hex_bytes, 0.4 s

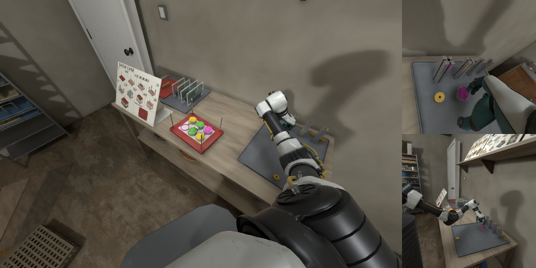R 462 562 535, 1 100 -1, 100 -1 -4, 62, tips 15 9 125, 24 85 126, 6 85 125, -10 40 66, -22 39 59. Base. Camera 637, 1 76 65, 100 -1 0

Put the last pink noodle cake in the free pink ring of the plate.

81C9CA8877FF7FD8945B1800800800800800800800800800800800800800800800800800800
